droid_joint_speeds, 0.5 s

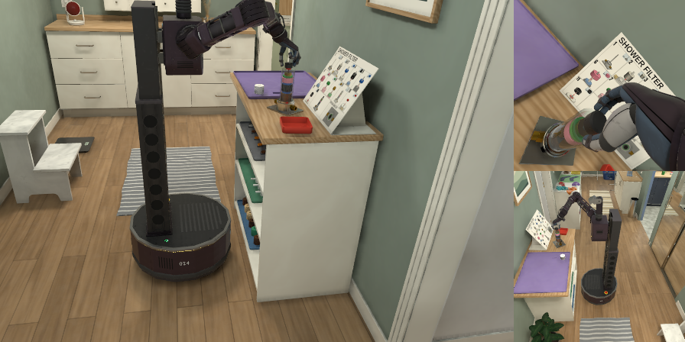R joints 128 42 -120 121 76 -61 76, 484 -100 1070, -1 0 -100, 99 13 -1, 42, tips 12 12 105, 20 66 105, 6 67 106, -8 34 54, -18 33 49. Torso joints 654. Base. Camera -31 -1793 1463, 20 86 -46, 98 -21 5

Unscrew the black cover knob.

[0.32, -1.01, -0.61, -0.60, 1.06, -0.47, 1.71, 0.64, 0.000, 0.014, 0.000, 0.000, -0.015, 0.000, 0.000, -0.017, 0.000, 0.000, 0.000, 0.003, 0.000, -0.002, 0.002, 0.001, 0.000, 0.000, 0.000]
